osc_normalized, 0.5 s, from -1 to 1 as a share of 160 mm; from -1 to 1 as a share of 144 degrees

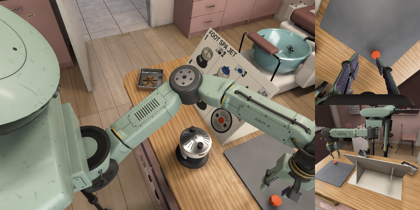R 716 -246 102, -1 0 -100, 61 -80 -1, 48. Base. Camera 294 -310 752, 25 60 -76, 92 -39 0

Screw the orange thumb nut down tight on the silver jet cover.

[0.079, -0.117, -0.073, 0.001, 0.002, 0.025, 0.20, 0.000, 0.000, 0.000]
